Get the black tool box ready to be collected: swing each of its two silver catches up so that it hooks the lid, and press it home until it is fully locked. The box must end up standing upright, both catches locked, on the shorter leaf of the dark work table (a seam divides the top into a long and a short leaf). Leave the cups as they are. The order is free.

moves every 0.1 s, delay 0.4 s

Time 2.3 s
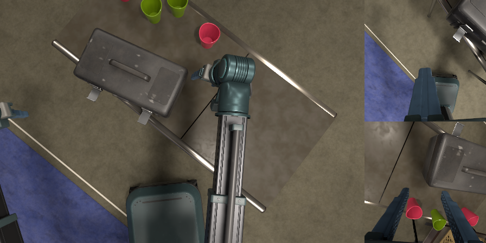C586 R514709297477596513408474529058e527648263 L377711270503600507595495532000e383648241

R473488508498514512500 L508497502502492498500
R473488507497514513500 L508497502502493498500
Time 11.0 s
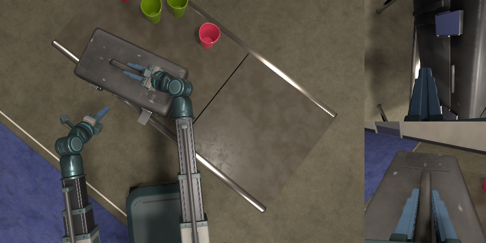C586 R447748316420546538543500590022e500719267 L428768280527578556533438571000e412719220

L538506481492500503500
L535501488
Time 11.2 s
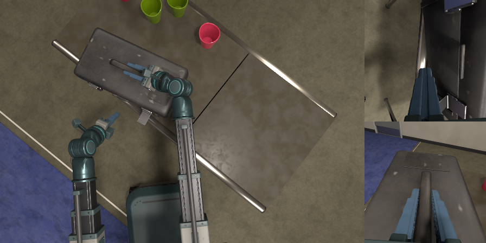C586 R447748316420546538543500590022e500718266 L436771274524585548536447577000e421718218

L525494497504501498500
L515486506511500494500
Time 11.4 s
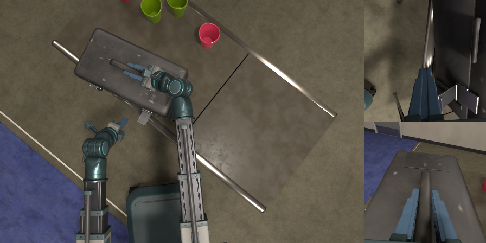C586 R447748316420546538543500590022e500718266 L445775269519590540538456581000e430718218

L507481509515500492500
L505478510516500492500
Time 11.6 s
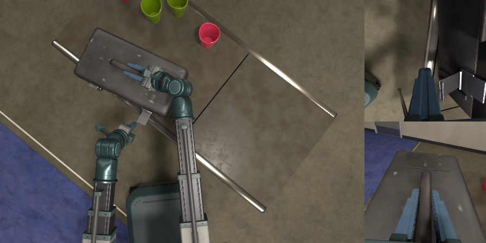C586 R447748316420546538543500590022e500718266 L453776265517592535539461583000e438718217

L506478513515500493500
L507480514513500494500
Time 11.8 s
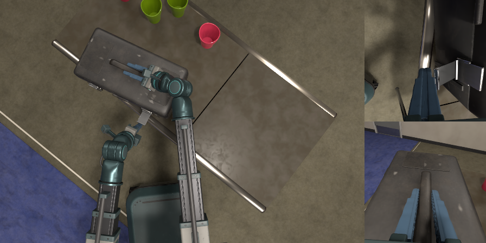C586 R447748316420546538543500590022e500718266 L457775265519590539538456581000e442718216

L508485515509500496500
L506490511505500498500
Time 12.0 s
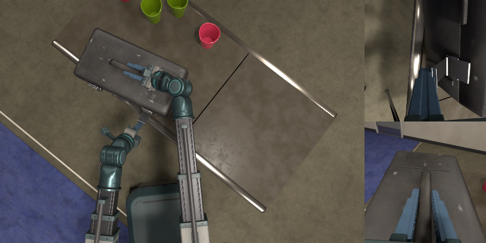C586 R447748316420546538543500590022e500718267 L459771267524584549535445576000e441718212

L499493496503500499500
L492495481502500499500
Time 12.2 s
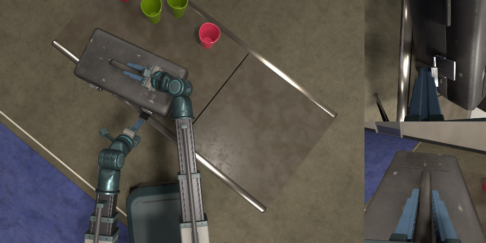C586 R447748316420546538543500590022e500718267 L460767270528577557532436570000e440718209

L492497483
L497498493
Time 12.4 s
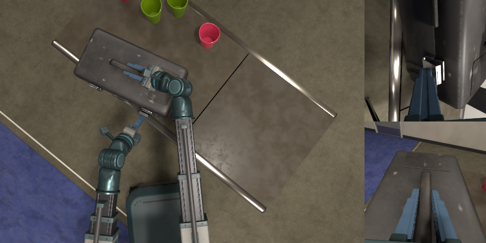C586 R447748316420546538543500590022e500718267 L462764274530573561531432567000e440718209

hold
hold
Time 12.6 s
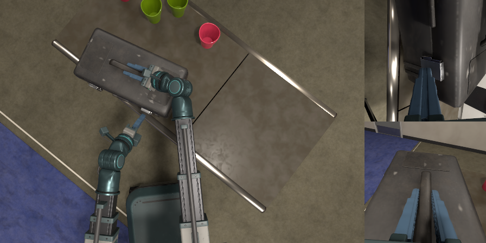C586 R447748316420546538543500590022e500718267 L461763272530572563530431565000e440718208

hold
hold
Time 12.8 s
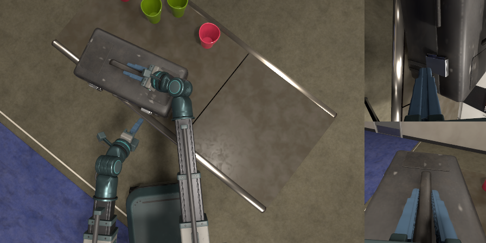C586 R447748316420546538543500590022e500718267 L459763269531572563530430565000e438718204

L500498498
hold
L500498498
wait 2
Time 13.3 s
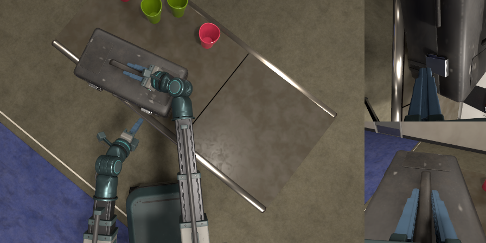C586 R447748316420546538543500590022e500718267 L460763269530572563530430565000e438718204

hold
R500493498e500495500 L500493499e499495500
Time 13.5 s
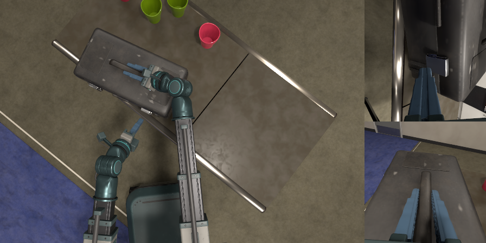C586 R447748316420546538543500590022e500718267 L460763269531572563530430565000e438718204

R500486498e500488500 L500486499e499488500
R500480498e500483500 L500481498e499483500
R500479497e501485500 L500482498e500485500
R501483497e502492501 L500489498e500492501
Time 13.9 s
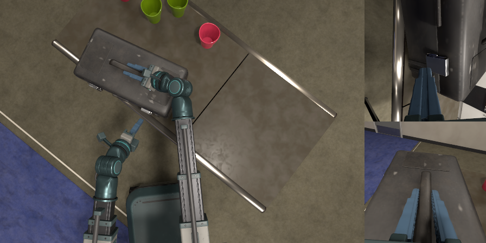C586 R447748316420546538543500590022e500718267 L460763269531572563530430565000e438718204

Re502498501 L500495499e500498501
Le499501501
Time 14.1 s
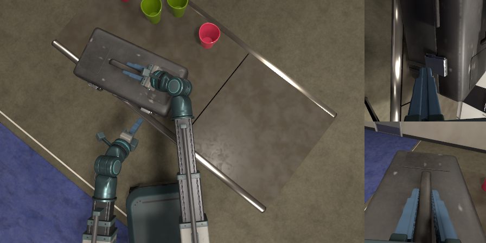C586 R447746316421548538543500590022e500716266 L460760269531572563530430565000e438716204

hold
R501494498500500501500
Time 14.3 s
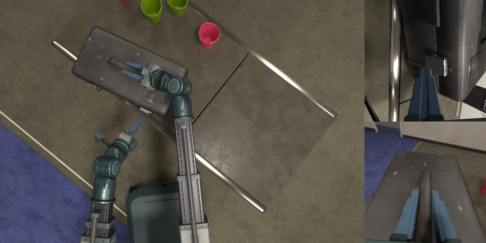C586 R447742315420547538543500590022e500713266 L459757269531572563530430565000e438713203

R502494498
R509495495
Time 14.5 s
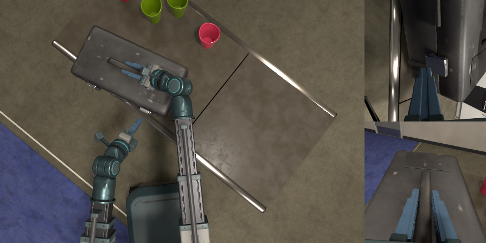C586 R447742315420547538543500590022e500712266 L459757269530572563530430565000e438712204

R517496492500501500500
R528496486500502500500
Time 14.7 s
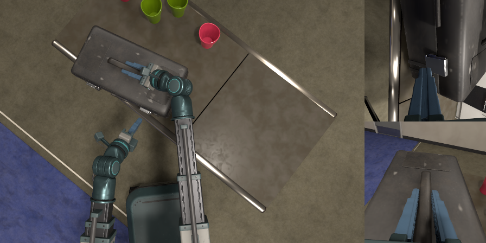C586 R447742316420547538543500590022e500712266 L460757269531572563530430565000e438712204

R536495482
R544495480500502501500
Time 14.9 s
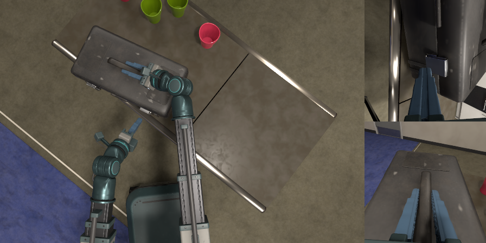C586 R448742315420546538543500590022e500712266 L459757269531572563530430565000e438712204

R548495480500503501500
R550495480501503500500
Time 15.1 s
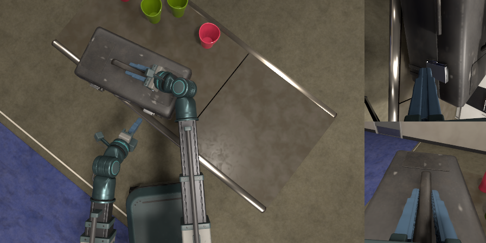C586 R452742314420547539544500590022e503712265 L459757269531572563530430565000e438712204

R541495483501502500500
R522495491
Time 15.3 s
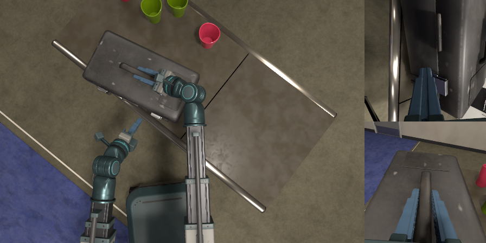C586 R460742310421547539544500590022e509712260 L460757269531572563530430565000e438712204

hold
hold
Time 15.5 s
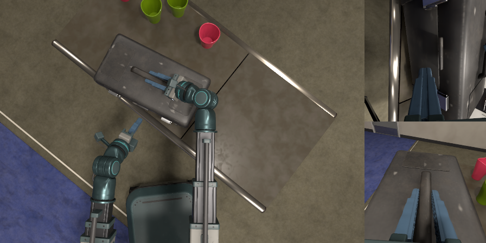C586 R471742306422547541546501589022e517712256 L460757269531572563530430565000e438712204

R499495498
hold
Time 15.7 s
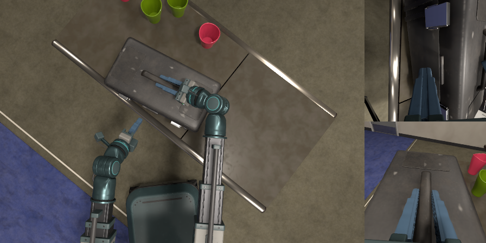C586 R479742303422547542548500588022e525712251 L460757269530572563530430565000e438712204

R505495496500501501500
R511493494501501502500
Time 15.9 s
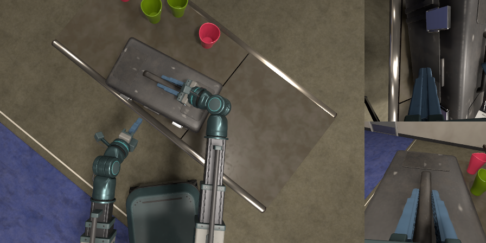C586 R479742303422547542548500588022e526712251 L460757269530572563530430565000e438712204

R526493487501502502500
R539495481500502501500
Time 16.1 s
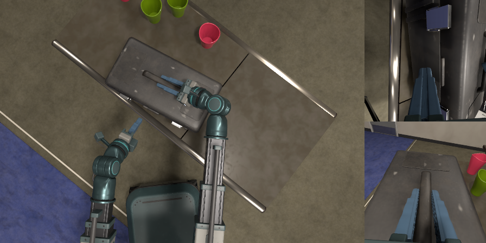C586 R479742303422547542548500588022e526712251 L460757269530572563530430565000e438712204

R548496478500503500500
R550496478501503500500
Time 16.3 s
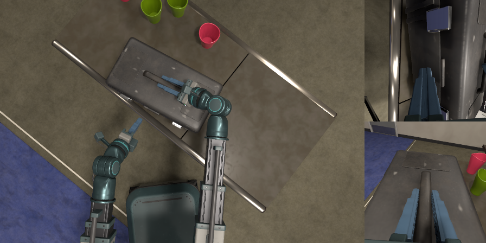C586 R480741302422546543548500588022e526712250 L460757269530572563530430565000e438712204

R550494479501503501500
R550494478500503502500
